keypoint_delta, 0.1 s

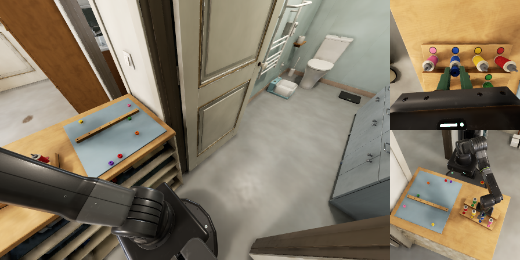R -788 463 209, 0 100 0, 74 0 67, 19. Base. Head -45 48. Camera 576, 0 74 67, 100 0 0

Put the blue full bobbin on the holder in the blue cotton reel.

R501502500513500513485500487 B500500500
